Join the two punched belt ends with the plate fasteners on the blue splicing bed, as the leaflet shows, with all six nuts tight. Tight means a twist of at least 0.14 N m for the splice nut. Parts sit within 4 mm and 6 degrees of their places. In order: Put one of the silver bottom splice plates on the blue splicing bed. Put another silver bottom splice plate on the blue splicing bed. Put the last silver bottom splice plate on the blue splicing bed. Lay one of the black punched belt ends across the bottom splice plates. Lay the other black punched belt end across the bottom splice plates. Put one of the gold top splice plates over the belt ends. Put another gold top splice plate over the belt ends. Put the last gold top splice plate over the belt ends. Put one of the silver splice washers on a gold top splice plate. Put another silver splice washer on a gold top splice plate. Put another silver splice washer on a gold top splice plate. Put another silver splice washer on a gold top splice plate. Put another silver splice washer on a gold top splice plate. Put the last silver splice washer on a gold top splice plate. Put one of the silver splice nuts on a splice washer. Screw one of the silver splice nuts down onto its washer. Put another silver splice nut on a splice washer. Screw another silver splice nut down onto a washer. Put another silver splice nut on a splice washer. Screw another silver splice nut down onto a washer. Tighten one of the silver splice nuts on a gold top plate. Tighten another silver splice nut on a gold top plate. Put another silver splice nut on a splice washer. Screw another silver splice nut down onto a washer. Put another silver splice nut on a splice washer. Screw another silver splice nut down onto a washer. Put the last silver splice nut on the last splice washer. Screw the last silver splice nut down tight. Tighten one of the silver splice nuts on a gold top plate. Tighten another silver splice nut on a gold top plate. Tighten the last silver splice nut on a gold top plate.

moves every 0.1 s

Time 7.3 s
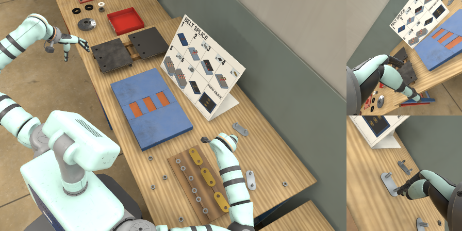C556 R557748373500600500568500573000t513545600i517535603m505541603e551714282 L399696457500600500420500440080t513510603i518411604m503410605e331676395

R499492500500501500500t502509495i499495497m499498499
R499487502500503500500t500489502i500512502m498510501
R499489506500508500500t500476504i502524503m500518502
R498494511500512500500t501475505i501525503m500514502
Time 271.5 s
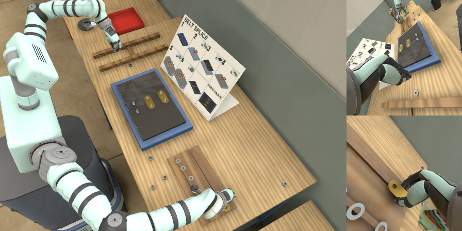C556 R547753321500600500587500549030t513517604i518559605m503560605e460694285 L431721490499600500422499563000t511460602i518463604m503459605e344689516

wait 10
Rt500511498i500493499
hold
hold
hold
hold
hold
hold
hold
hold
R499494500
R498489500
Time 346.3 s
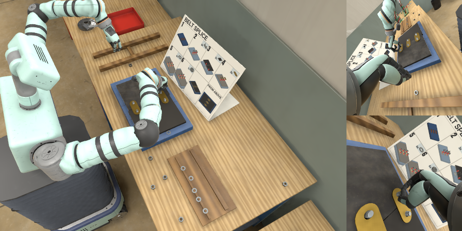C556 R487745448500600500562500578000t514534590i516543592m506536556e477687356 L431721491499600500422499563000t511460602i518463604m503459605e344689516

Rm500501498
hold
hold
hold
R499499498e499498502
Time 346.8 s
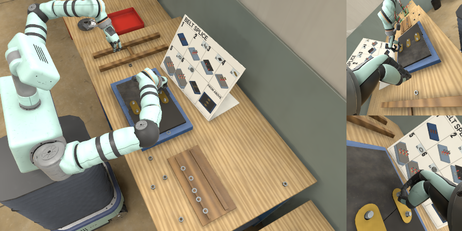C556 R487745448500600500562500578000t514534590i516543592m506537554e477687355 L431721491499600500422499563000t511460602i518463604m503459605e344689516

R499499497
hold
hold
hold
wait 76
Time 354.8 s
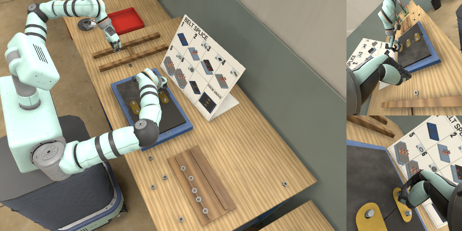C556 R487745447500600500562500578000t514534590i516543592m506537554e477686355 L431721491499600500422499563000t511460602i518463604m503459605e344689516

R500492498
R500485496500501500500t500500499i500500499m500500501
R500484490500503500500t500492500i499509500m500500502
R502486482500504500500t500487501i498517500m499500505
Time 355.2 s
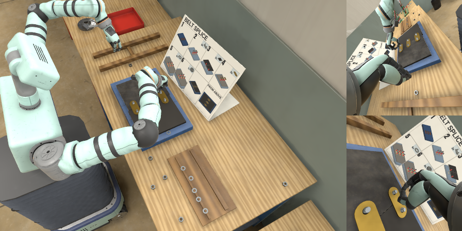C556 R487740445500600500564500577000t514530590i516547591m506537555e477683353 L431721491499600500422499563000t511460602i518463604m503459605e344689516

R504492474500506500500t500486501i498517500
R504497468500508500500t499489501m500500505
R505499465499509500500m500499504
R505499463499509500500t500497499
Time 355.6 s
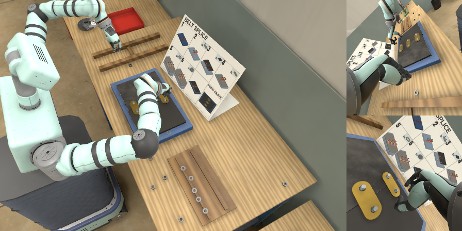C556 R490739431500600500573500568019t514518591i514561591m505537561e477680343 L431721491499600500422499563000t511460602i518463604m503459605e344689516

R505499462500510500500t500499499
R505500462500510500500
R505501462499510500500
R504501462499509500500
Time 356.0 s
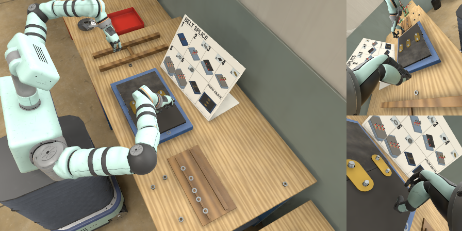C556 R492740414501600500582499557019t514517590i514561591m505536562e477679329 L431721491499600500422499563000t511460602i518463604m503459605e344689516

R504501462499509500500
R505501462499510501500
R506501463499510501500e492496475
R505503467500509500500
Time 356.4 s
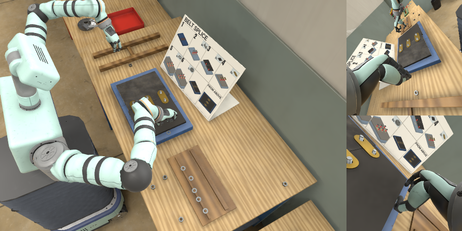C556 R494741400500600500589500546019t514517590i514561591m505536562e474677316 L431721490499600500422499563000t511460602i518463604m503459605e344689516

R503510477500506500500
R502517487499503500500
R501518494
R500516498
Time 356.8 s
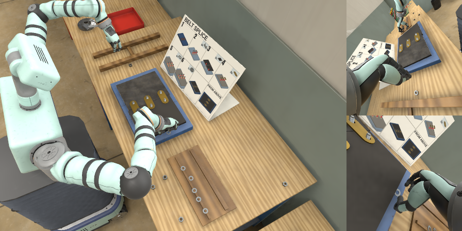C556 R495747393500600499592500540019t514517590i514561591m505536562e473680312 L431721490499600500422499563000t511460602i518463604m503459605e344690516

R500511500
R499507500
R499503499
hold
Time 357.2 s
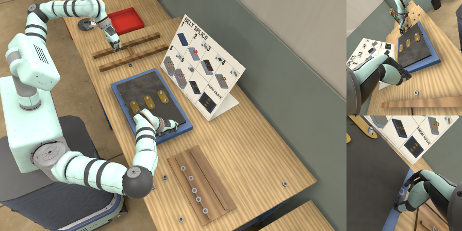C556 R496751394500600499591500540019t514517590i514561591m505536562e474682313 L431721490499600500422499563000t511460602i518463604m503459605e344690516

hold
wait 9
R499500499
R499502500
R500502500
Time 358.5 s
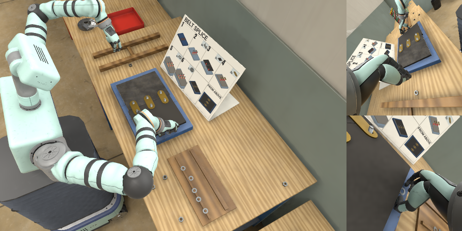C556 R496752394500600499591500540019t514517590i514561591m505536562e474683313 L431721490499600500422499563000t511460602i518463604m503459605e344690516

R500502499
hold
hold
Rt500502500i500499501
Rt500505500i500496501
